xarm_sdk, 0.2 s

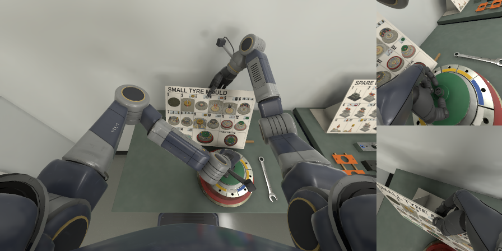R 576 -99 275, -57 52 -63, 77 7 -63, 0, tips 16 39 124, 21 51 125, 6 51 125, -12 49 121, -27 48 108. L 275 -185 124, -12 -15 -98, -79 62 0, 18, tips 17 -24 106, 17 -70 107, 6 -44 74, -10 -41 64, -22 -40 59. Base. Head 0 56. Camera 107 -1 705, 56 0 -83, 0 -100 0
right.set_servo_cartesian([575.9, -98.9, 275.3, -135.0, -26.2, 71.5])
right.set_gripper_position(0)
right.move_thumb(16.2, 39.3, 123.8)
right.move_index(21.5, 51.5, 125.3)
right.move_middle(6.5, 50.7, 124.8)
right.move_ring(-11.8, 48.9, 120.8)
right.move_little(-26.5, 48.5, 108.3)
left.set_servo_cartesian([274.8, -184.8, 124.1, -179.9, -11.0, -128.1])
left.set_gripper_position(157)
left.move_thumb(17.3, -24.2, 106.3)
left.move_index(16.9, -69.8, 107.3)
left.move_middle(6.3, -44.0, 74.1)
left.move_ring(-9.8, -41.1, 63.9)
left.move_little(-21.5, -39.6, 58.6)
base.move(0.0, 0.0, 0.0)
head.move(0.1, 55.7)

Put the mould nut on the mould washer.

right.set_servo_cartesian([575.8, -99.1, 275.9, -134.7, -26.0, 71.4])
right.set_gripper_position(4)
right.move_thumb(20.3, 81.2, 96.8)
right.move_index(18.8, 27.9, 112.4)
right.move_middle(5.0, 41.0, 118.9)
right.move_ring(-11.1, 44.6, 118.7)
right.move_little(-25.8, 48.8, 108.5)
left.set_servo_cartesian([275.7, -185.7, 136.9, -178.4, -10.1, -128.4])
left.set_gripper_position(155)
left.move_thumb(17.2, -23.9, 106.7)
left.move_index(16.9, -69.8, 107.2)
left.move_middle(6.3, -43.9, 73.6)
left.move_ring(-9.8, -41.1, 65.2)
left.move_little(-20.9, -39.5, 59.2)
base.move(0.0, -0.2, 0.0)
